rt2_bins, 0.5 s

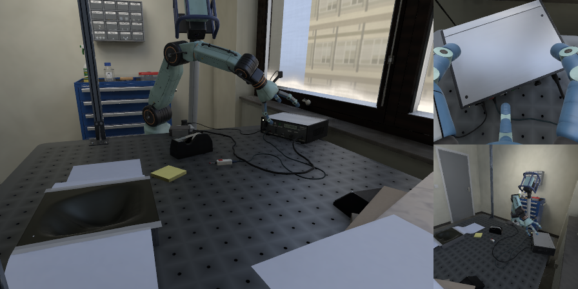R 451 477 130, -4 71 -70, 88 -30 -36, 131, tips 0 -73 146, 63 36 147, -64 37 146. Camera 1463 -157 338, -90 30 -30, 32 95 0

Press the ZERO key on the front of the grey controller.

0 127 130 127 128 128 129 20 128 128 128 128 128 128 128 128 128
